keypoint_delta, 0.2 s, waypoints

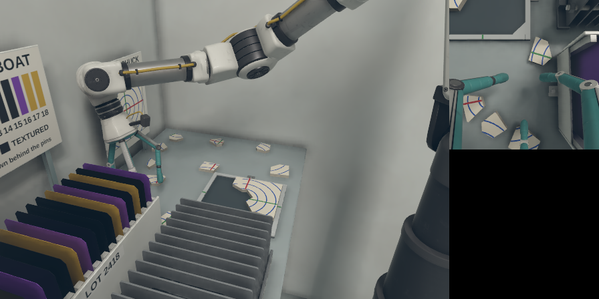R -194 471 682, 34 94 -11, -70 17 -69, 88, tips 0 -37 200, 32 18 200, -66 38 200. Base. Camera 1337, 1 47 88, 100 -1 0

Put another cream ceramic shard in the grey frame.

R465504511461520505467503518t500501500i499500500m508495500 B500500500
